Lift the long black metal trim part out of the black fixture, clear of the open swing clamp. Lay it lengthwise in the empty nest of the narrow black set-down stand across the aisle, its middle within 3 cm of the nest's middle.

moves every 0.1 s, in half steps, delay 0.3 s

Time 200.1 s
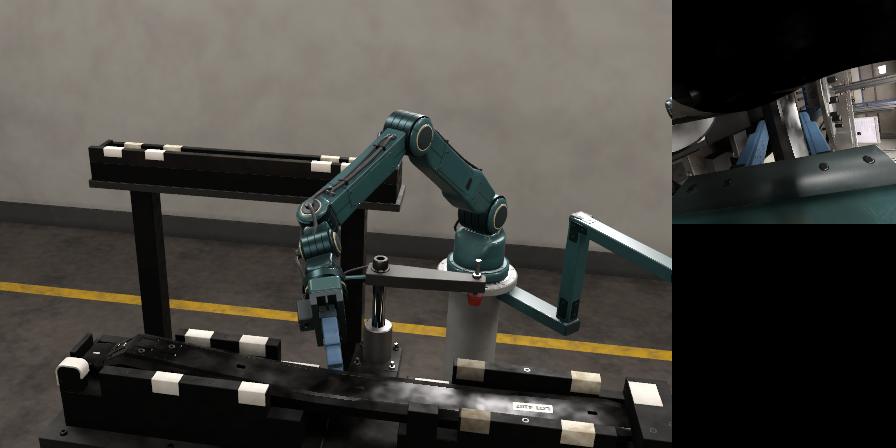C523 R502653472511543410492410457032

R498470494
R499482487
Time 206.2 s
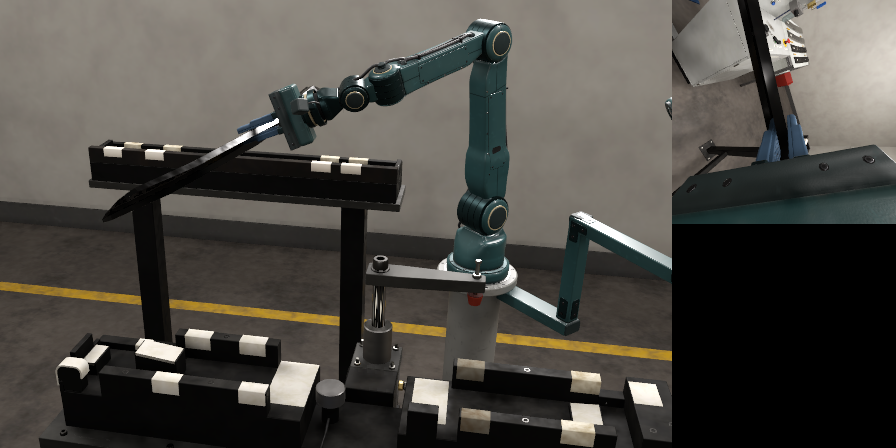C523 R454609608409538517465408519011

R481510603500540500500
R481510607501540502500
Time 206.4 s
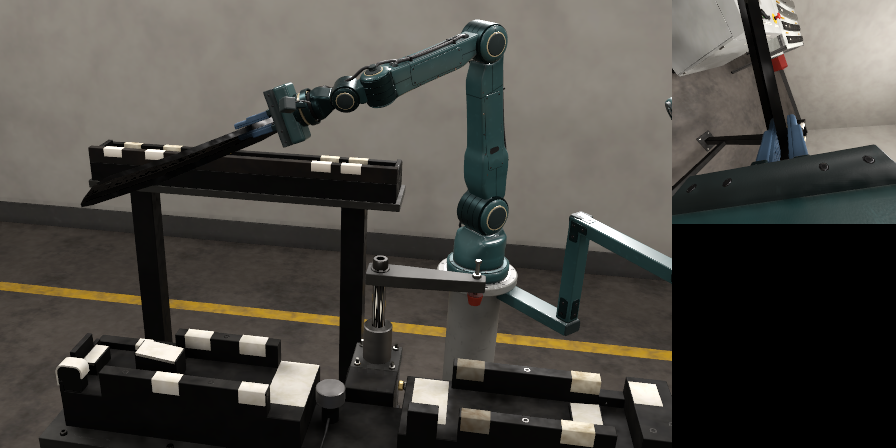C523 R452610618412538530468408524011

R479510608501540502500
R480510610500540500500
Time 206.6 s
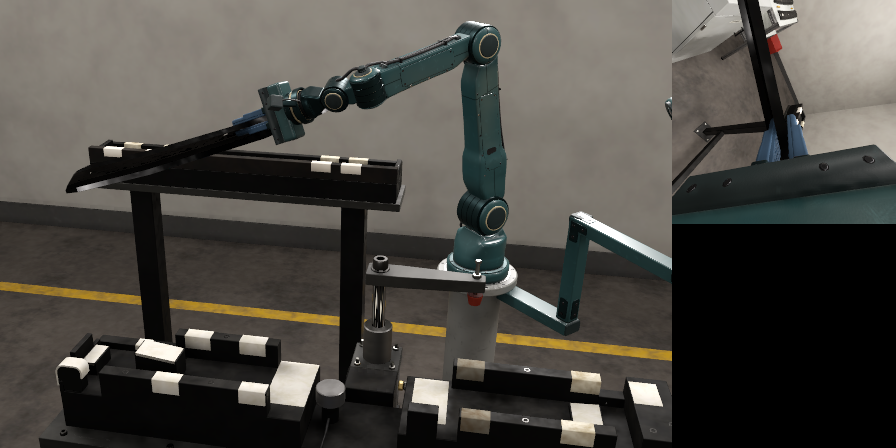C523 R451611625416538538470408527011

R484510610500540500500
R489512610500540500500
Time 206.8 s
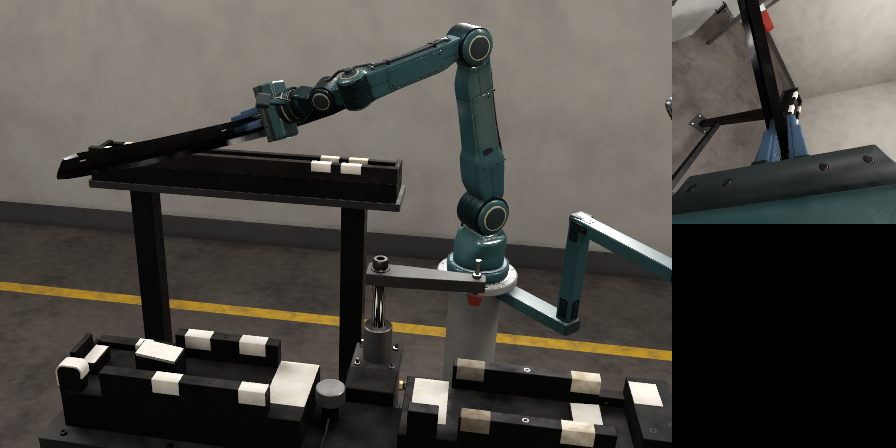C523 R448613639424538552476408532011

R492514611500540500500
R491520616500540500500
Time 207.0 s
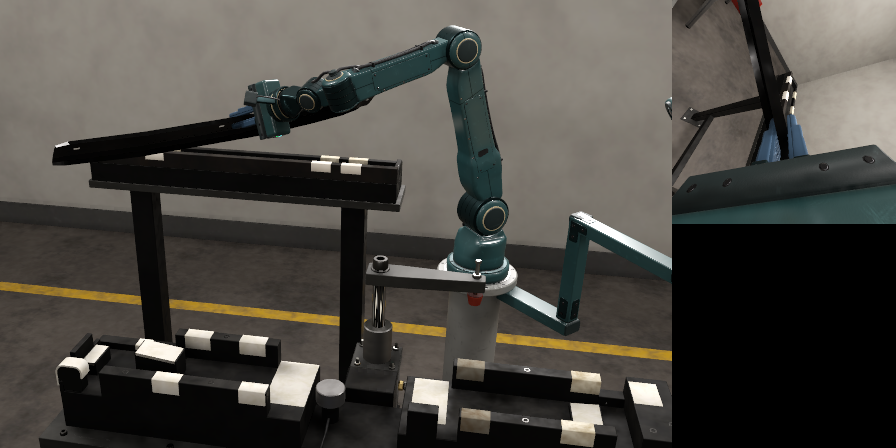C523 R447614647430539560479409535011

R495524619500538500500
R500526617500536500500
